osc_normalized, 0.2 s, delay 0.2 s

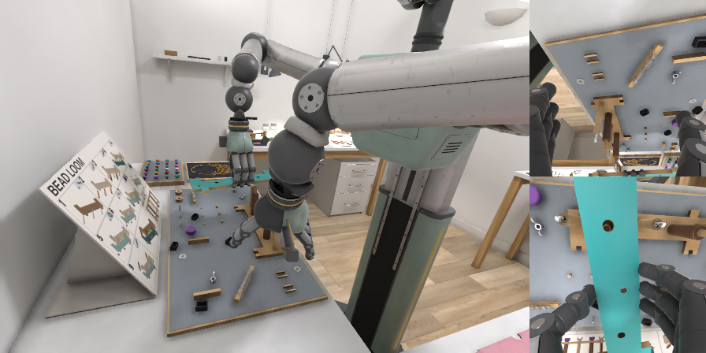R 459 -204 159, -1 9 -100, 0 100 9, 44, tips 0 -31 145, 23 30 146, 0 30 147, -23 31 147. L 499 104 148, -15 -38 -91, 93 -36 0, 126, tips 0 76 145, 23 -74 147, 0 -74 147, -23 -74 147. Camera 720 466 456, -43 -82 -37, -90 43 9

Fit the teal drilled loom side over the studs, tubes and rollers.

[-0.027, 0.029, 0.000, 0.000, 0.001, 0.181, 0.54, 0.000, 0.000, 0.000, 0.000, 0.000, 0.000, 0.000, 0.000, 0.000, 0.000, 0.000, 0.000, 0.000, 0.000, 0.000, 0.000, 0.000, 0.000, -1.00, 0.000, 0.000, 0.000, 0.000, 0.000, 0.000, 0.000, 0.000, 0.000, 0.000, 0.000, 0.000]
